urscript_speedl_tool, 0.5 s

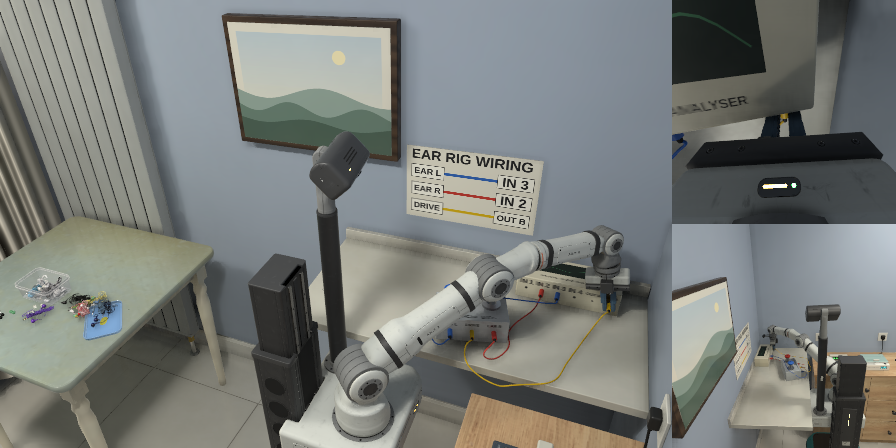R 721 1098 1238, 19 98 -8, 89 -21 -41, 11. Base. Camera 1144, -3 53 85, 100 6 0

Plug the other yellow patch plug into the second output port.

speedl(in_tool([-0.001, 0.000, -0.006, 0.00, 0.00, 0.00]), a=5)
rq_move(196)
set_base([0.000, 0.000, 0.000])
